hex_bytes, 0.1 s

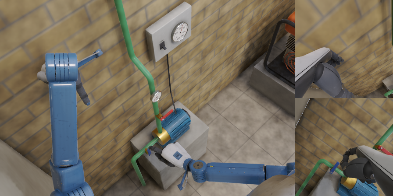R -91 1543 574, -35 89 30, -63 -46 63, 0, tips 46 111 134, 41 156 172, 8 57 91, -14 53 84, -31 53 78. L -366 830 588, 0 100 0, 65 0 -76, 136, tips 21 15 175, 30 -148 177, 6 -149 178, -18 -150 173, -40 -147 146. Camera 2184, -10 84 53, 99 12 0

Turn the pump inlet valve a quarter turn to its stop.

8587E58D783281080BFFF8008008008008008008008008008008008008008008007FB7FD802800800800000800800800800800800800800800800800800800800800
